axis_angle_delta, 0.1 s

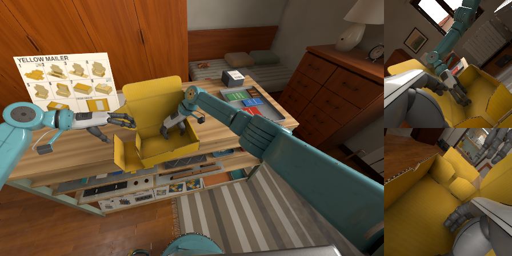R 560 50 837, 0 1 -100, -14 99 1, 53, tips 12 13 124, 21 80 126, 4 80 125. L 491 237 952, 18 -37 -91, -27 87 -41, 96, tips 15 10 123, 21 -105 125, 4 -105 125. Base. Head -4 48. Camera 156 -6 1331, 67 -5 -74, -7 -100 0

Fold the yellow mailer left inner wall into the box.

right position: -0.1 -0.3 -1.3; rotation: -0.84 0.28 0.47 0.8; gripper: 5.2; thumb: 0.0 0.1 0.1; index: 0.1 0.0 0.0; middle: 0.0 0.1 0.1
left position: -0.2 0.9 -0.5; rotation: -0.86 -0.42 0.27 6.6; gripper: 9.6; thumb: 0.0 0.2 0.0; index: 0.0 -0.2 0.0; middle: 0.0 -0.1 0.0
base: 0.0 0.0 0.0
